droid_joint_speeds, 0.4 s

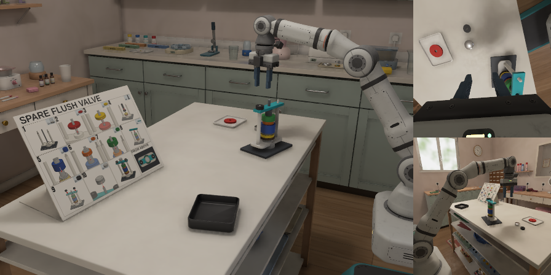R joints 13 29 52 0 99 -80, 632 -131 218, 0 0 -100, -92 39 0, 44. Torso joints 245. Base. Camera 261 1426 597, 34 -87 -35, -93 -36 0

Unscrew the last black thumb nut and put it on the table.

[-0.31, -0.13, 0.14, 0.00, -0.01, 0.31, 0.60, 0.000, 0.000, 0.000, 0.000]
